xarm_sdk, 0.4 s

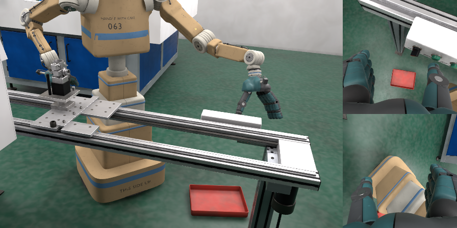R -72 -305 637, -37 24 -90, -65 62 44, 156, tips 0 -96 181, 43 93 184, 14 93 184, -14 93 184, -43 93 184. L 764 383 728, 44 -17 -88, -36 -93 0, 156, tips 0 97 180, 43 -93 183, 14 -93 183, -14 -93 183, -43 -93 183. Camera 1680 -661 1367, -76 48 -44, 51 86 5
right.set_servo_cartesian([-72.4, -305.4, 636.7, 154.1, -4.1, -131.4])
right.set_gripper_position(850)
right.move_thumb(0.0, -95.9, 180.6)
right.move_index(42.7, 92.9, 183.6)
right.move_middle(14.2, 92.9, 183.6)
right.move_ring(-14.2, 92.9, 183.6)
right.move_little(-42.7, 92.9, 183.6)
left.set_servo_cartesian([764.1, 383.5, 728.4, -180.0, -27.9, -20.8])
left.set_gripper_position(850)
left.move_thumb(0.0, 96.6, 180.2)
left.move_index(42.7, -93.4, 183.4)
left.move_middle(14.2, -93.4, 183.4)
left.move_ring(-14.2, -93.4, 183.4)
left.move_little(-42.7, -93.4, 183.4)

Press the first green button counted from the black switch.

right.set_servo_cartesian([-72.8, -305.1, 636.6, 154.1, -4.1, -131.4])
right.move_thumb(0.0, -95.8, 180.6)
right.move_index(42.7, 92.8, 183.7)
right.move_middle(14.2, 92.8, 183.7)
right.move_ring(-14.2, 92.8, 183.7)
right.move_little(-42.7, 92.8, 183.7)
left.set_servo_cartesian([776.0, 371.9, 729.1, -179.7, -28.0, -20.9])
